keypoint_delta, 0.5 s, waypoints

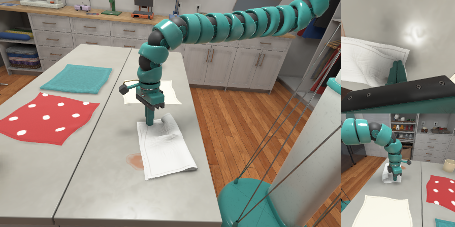R -34 422 586, 5 100 -8, -58 9 81, 0. Camera 1317, 5 54 84, 100 -10 0

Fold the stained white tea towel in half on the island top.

R496503506508497491503500499
